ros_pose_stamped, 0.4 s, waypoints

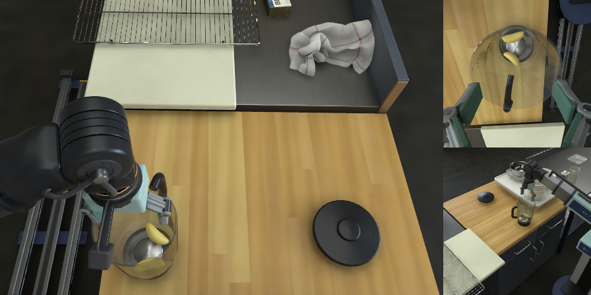R 189 -564 229, 0 1 -100, 3 100 1, 90. Base. Camera -13 -676 792, 50 -5 -86, -2 -100 5
pose: {position: {x: 0.1890, y: -0.5641, z: 0.2294}, orientation: {x: 0.015, y: 1.000, z: 0.003, w: 0.001}}
gripper: {position: 0.0899}
base: {forward: 0.0000, left: 0.0000, turn_left: 0.000}

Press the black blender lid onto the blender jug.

pose: {position: {x: 0.2041, y: -0.7184, z: 0.2229}, orientation: {x: 0.015, y: 1.000, z: 0.003, w: 0.002}}
